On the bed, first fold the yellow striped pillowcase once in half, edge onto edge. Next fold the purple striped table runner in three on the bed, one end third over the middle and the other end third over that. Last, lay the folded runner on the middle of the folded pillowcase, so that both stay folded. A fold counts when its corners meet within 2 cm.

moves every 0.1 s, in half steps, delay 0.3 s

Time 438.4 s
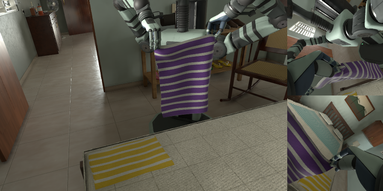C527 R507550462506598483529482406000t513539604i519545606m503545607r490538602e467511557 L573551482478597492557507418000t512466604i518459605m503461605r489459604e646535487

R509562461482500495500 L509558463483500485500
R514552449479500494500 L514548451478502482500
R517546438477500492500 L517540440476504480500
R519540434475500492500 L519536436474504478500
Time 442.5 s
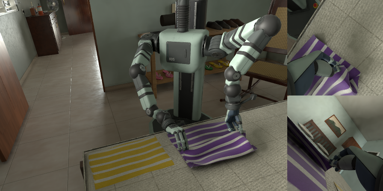C527 R530647414524562426518422440000t513540604i519545606m503543606r490538602e484595507 L597648434523563426519422440000t512463604i519458606m503459606r489460603e620540464

R498506504t497482500i498509498m501514500r500511500 L502498506t501515501i499484500m502488500
R497496512t498483500m500512500r500507499 L497492516t502515501i499487499m502489498r501492499
R492484525t499491500i499504500m500506501r500505500 L490486527t501507501i500495500m501493500r501496500
R489474535508500501500t500498500m500501500 L487476535506500502500t500501500m501496500
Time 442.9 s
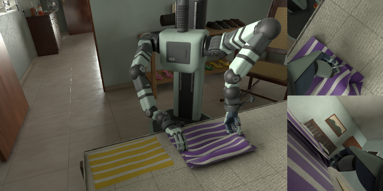C527 R529651415523564426519423439000t514536604i518550606m503547604r489546603e483596507 L597651435523564427519423439000t511466603i518454605m502453606r489452603e620542463

R487466541516500505500t501499500i500502500m500501500r500506500 L487466539514500505500t500501500i500500501m500498500r500497500
R489460539523498508500t500495500i501505500m500505500r500507500 L487460539523500508500t500505500i500496500m500495500r500494500
R493460537529498510500t500498500i501502500m500502500r500503500e456416507 L487462537531500510500t500502500i500499500m500499500r500498500
R495466535533500509500t500496500i500504500m500504500r500504500e463426513 L487468533533500509500t500504500i500496499m500497500r500496500e511492513
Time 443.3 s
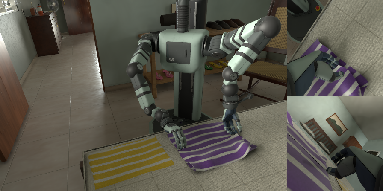C527 R528649420522566428519425437023t512521604i517557605m503557605r489555602e479590507 L595648440522566428519425437023t513478605i518443605m503443605r490444602e620539464

R493474535533500509500t500494500i500506500m500506500r500506500 L486474531533500509500t500506500i500494500m500495500r500494500e519496513
R493484535533498509500t500490500i500510500m500509500r500510500 L489482533531500510500t500509500i500491500m500491500r500490500
R493490535533498511500t500489500i500511500m500511500r500511500 L489490533531498510500t500511500i500489500m500489500r500489500
R493492533533500511500t500489500i500510500m500510500r500510500 L488494531533498509500t500512500i500489500m500489500r500489500
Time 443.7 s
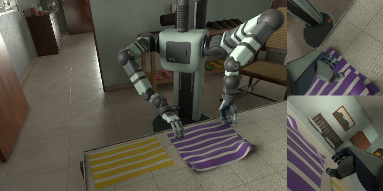C527 R526642427518578441523438425029t512519604i518560605m503560605r489560602e470573509 L593642447518579441523438425028t513481604i518441605m503440605r490441602e625534470

R491496533533500511500 L487498533533500509500
R491500535533500511500 L487498533531500510500t500505500
R493502535533500511500 L489500533533500509500
R493504533533500509500 L489504533533500511500
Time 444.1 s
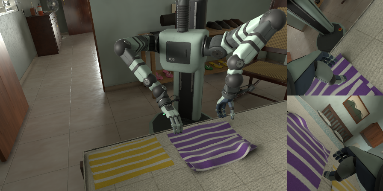C527 R524639436511593464528463411052t512507604i518572605m503572605r489573602e467561511 L589639456511593464528463411051t512492605i518429605m503429605r490428602e628535471

R493508533531500510500 L488510531531500510500
R493512533531500512500 L488514531531500510500
R492514531531500510500 L488516531529500510500
R496508520519500507500 L492510521519498507500
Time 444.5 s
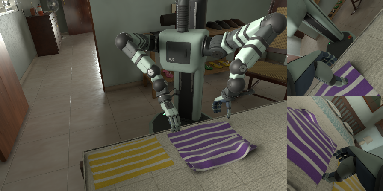C527 R522640443504599488529488405059t512503604i518575605m503575605r489576602e470554511 L587639463504599488529488405060t512497604i518425605m503425605r490424602e628539468

R499502508
hold
R500498502500500500500
hold
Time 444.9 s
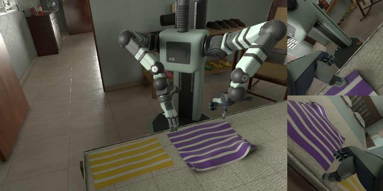C527 R521643450498600508529508405060t512503604i518575605m503575605r489576602e474551510 L584643469498600508529508405060t512497604i518425605m503425605r490424602e627544465

hold
hold
hold
R498500502 L498500502
hold
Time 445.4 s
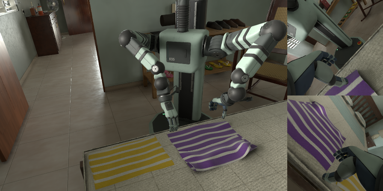C527 R521642450497600508529509405060t512503604i518575605m503575605r489576602e475551510 L584642470497600508530509405060t512497604i518425605m503425605r490424602e627544465

L498498502
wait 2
L507488465486500495500t500496500i500503500m500504500r500503500
L516478426471500490500t500493500i500507500m500507500r500507500
L519480414467500489500t500490500i500510500m500510500r500510500
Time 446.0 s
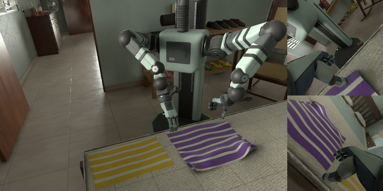C527 R521643450497600508529509405060t512503604i518575605m503575605r489576602e475551510 L584643470497600508530508405060t512497604i518425605m503425605r490424602e627544465

L521488414467502491500t500489500i500511500m500511500r500511500e466468505
L521496414467502491500t500489500i500511500m500511500r500511500e458470501
L519498412465500489500t500490500i500510500m500510500e456474497
L519498412465500489500t500495500i500505500m500505500r500505500e458482495
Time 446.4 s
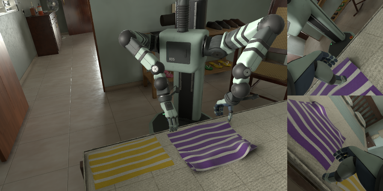C527 R521643450497600508529509405060t512503604i518575605m503575605r489576602e475551510 L587639454504599489530488405045t512490605i518433605m503433605r490432602e624539466

L521498414465500489500t500497500i500504500m500503500r500504500e461490495
L521500414465500489500t500498499e465498493
L520502418467500491500t501489497i500508498m500503499e469504488
L514516445480500496500t500498500i500501500m500501500e477516484
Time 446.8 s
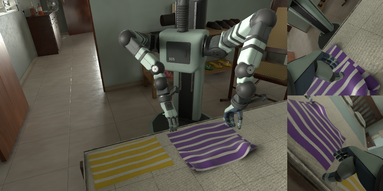C527 R521643450497600508529509405060t512503604i518575605m503575605r489576602e475551510 L592639434511593464527463411024t513480605i518443605m503443605r490442602e615533466

L510528471t500495499i500503499m500501500
L511532485t500503502i500496501m500499501
L513528487t500502501e487524483
L517524487t500503501e485522485
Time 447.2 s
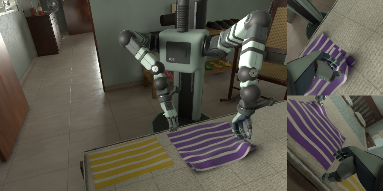C527 R521643450497600508529509405060t512503604i518575605m503575605r489576602e475551510 L596640419516584448525446420014t513474603i518448604m503445604r490444602e609534464

L519520484500500498500i500499500e487524485
L519518484e491522487
L517516487e493520489
L513510489e495516492
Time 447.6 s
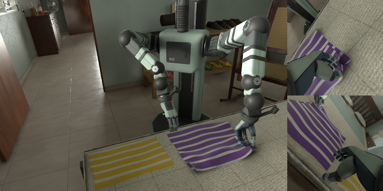C527 R521643450497600508529509405060t512503604i518575605m503575605r489576602e475551510 L599648414516584448525446420019t513476605i518444605m503444605r490444602e607539461

L511504491e496512494
hold
L502496502
L500486502e492492503
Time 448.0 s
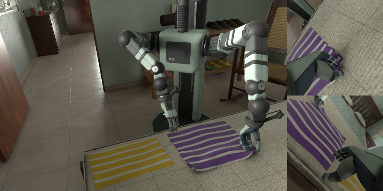C527 R521643450497600508529509405060t512503604i518575605m503575605r489576602e475551510 L602651411516584448525446420020t513477605i518444605m503444605r490444602e606542459

L498472504e485480507
L493456515e477462518
L488444529e472450526
L482444546e473442534
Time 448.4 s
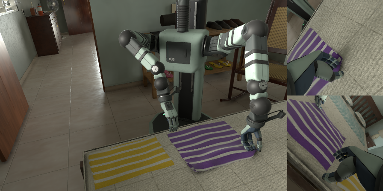C527 R521643450497600508529509405060t512503604i518575605m503575605r489576602e475551510 L603649411516584448524445420020t513477605i518444605m503445605r490444602e605542459

L480452554e483448535
L487472537e494470523
L495490514e498492506
Le498502498
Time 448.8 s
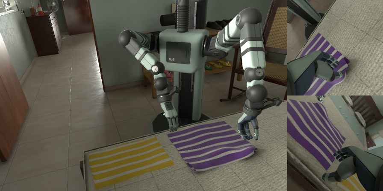C527 R521643450497600508529509405060t512503604i518575605m503575605r489576602e475551510 L600638418516584448524445420020t513477605i518444605m503444605r490444602e600531465

hold
L500502504
L501526508
L503552512
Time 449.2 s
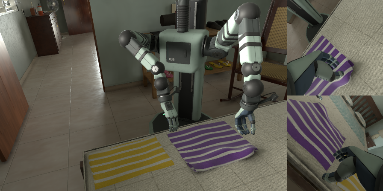C527 R521643450497600508529509405060t512503604i518575605m503575605r489576602e475551510 L599636421516584448525446420020t513477605i518444605m503444605r490444602e599527468

L505556512
L505544510
L500532506
L498524504
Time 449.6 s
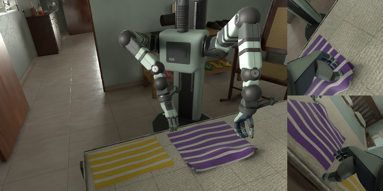C527 R521643450497600508529509405060t512503604i518575605m503575605r489576602e475551510 L599642422516584448524446420020t513477605i518444605m503444605r490444602e599530466

L499514508
L497504512
L494498523
L492498531
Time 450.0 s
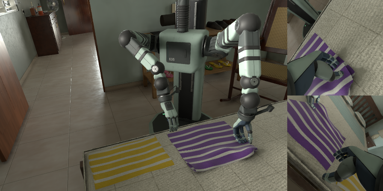C527 R521643450497600508529509405060t512503604i518575605m503575605r489576602e475551510 L600651424517584448524446420020t513477605i518444605m503444605r490444602e599535462

L491498535
L491498537m500499500
L491498535
L490498531m500498500
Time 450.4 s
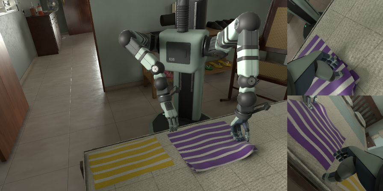C527 R521643450497600508529509405060t512503604i518575605m503575605r489576602e475551510 L599651428516584448525446420019t513477605i518444605m503445605r490444602e598534463

L493498519
L499498508m500499500
hold
Lm500501500
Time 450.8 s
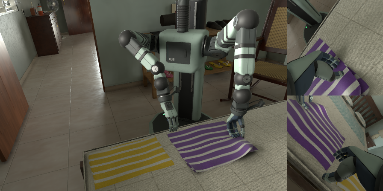C527 R521643450497600508529509405060t512503604i518575605m503575605r489576602e475551510 L597651435516584448525446420020t513477605i518444605m503444605r490444602e597532464

L500496502
L500484498
L501474492
L506480479
L510494471
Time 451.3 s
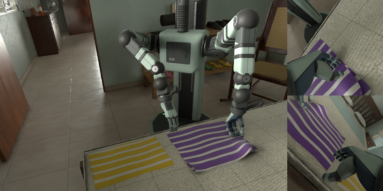C527 R521643450497600508529509405060t512503604i518575605m503575605r489576602e475551510 L597651435516584448525446420020t513477605i518444605m503445605r490444602e597532464

L508516479
L504530494
L498522504e505520486
L495506512
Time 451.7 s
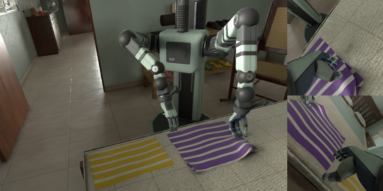C527 R521643450497600508529509405060t512503604i518575605m503575605r489576602e475551510 L598648430516584448525446420020t513477605i518444605m503445605r490444602e598531465

L493502519m500497501
L494502529
L493500533i500497501m500494502
L493500535i500496501
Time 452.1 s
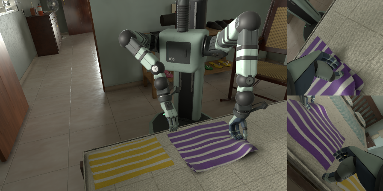C527 R521643450497600508529509405060t512503604i518575605m503575605r489576602e475551510 L598652431516584448525445420017t513477605i518447605m504448604r490444602e599534463

L493500533m500493502
L494500527i500495501m500493502
L495500516m499493502
L499500510i500495501m499492502
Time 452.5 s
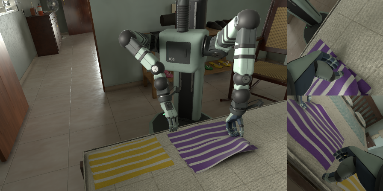C527 R521643450497600508529509405060t512503604i518575605m503575605r489576602e475551510 L597652437516584448525445420017t513477605i517447605m504447604r490444602e598532464

hold
Li501495501
Lm500492502
hold
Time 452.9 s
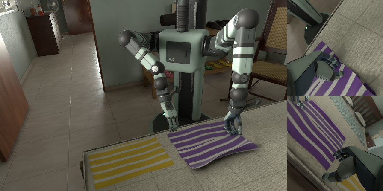C527 R521643450497600508529509405060t512503604i518575605m503575605r489576602e475551510 L596652439516584448525445420019t513477605i517445605m503446605r490444602e598531464

Li501495502
Lm500492502
hold
Li500494501
L502504500
L504504494
L507504483i500494500
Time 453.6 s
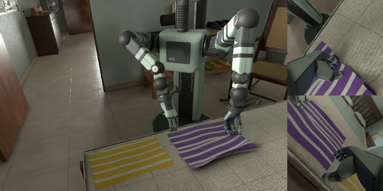C527 R521643450497600508529509405060t512503604i518575605m503575605r489576602e475551510 L596652439516584448525445420019t513477605i518446606m504445605r490444602e598531464

L510504473
L511506467
L513508465m499497502
L513506465i500498500m499498502
